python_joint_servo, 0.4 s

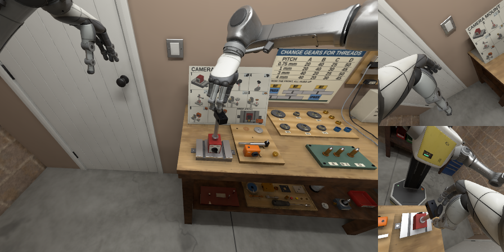R joints 113 49 -109 77 -22 89 68, 556 -81 238, 1 1 -100, -84 55 -1, 48, tips 13 19 134, 26 83 135, 6 83 135, -11 43 71. L joints 75 68 -24 119 80 -110 58, 586 292 354, 0 0 -100, -100 0 0, 104, tips 9 10 133, 25 -112 135, 7 -113 135, -11 -113 131. Torso joints 645. Base. Camera 141 6 484, 77 4 -64, 5 -100 0
right.servo_j([1.975, 0.857, -1.902, 1.337, -0.377, 1.559, 1.193])
right.gripper.move(0.048)
right.move_thumb(0.013, 0.019, 0.134)
right.move_index(0.026, 0.083, 0.135)
right.move_middle(0.006, 0.083, 0.135)
right.move_ring(-0.011, 0.043, 0.071)
left.servo_j([1.302, 1.195, -0.421, 2.073, 1.393, -1.913, 1.019])
left.gripper.move(0.104)
left.move_thumb(0.009, 0.010, 0.133)
left.move_index(0.025, -0.112, 0.135)
left.move_middle(0.007, -0.113, 0.135)
left.move_ring(-0.011, -0.113, 0.131)
torso.move(0.645)
base.move(0.000, 0.000, 0.000)

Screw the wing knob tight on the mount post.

right.servo_j([2.035, 0.635, -1.916, 1.171, -0.650, 1.977, 0.393])
left.servo_j([1.300, 1.197, -0.419, 2.076, 1.394, -1.912, 1.020])
